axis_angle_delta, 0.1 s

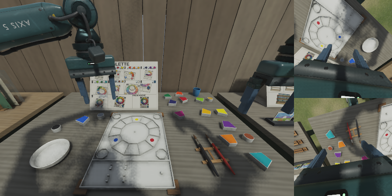R 360 -318 226, 0 0 -100, 0 100 0, 110. L 420 146 229, -1 0 -100, -35 94 0, 68. Base. Head 0 29. Camera 120 0 390, 88 0 -48, 0 -100 0

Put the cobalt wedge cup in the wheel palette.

left position: 2.8 3.6 -2.3; rotation: 0.00 -0.07 1.00 7.8
base: 0.0 0.0 0.0
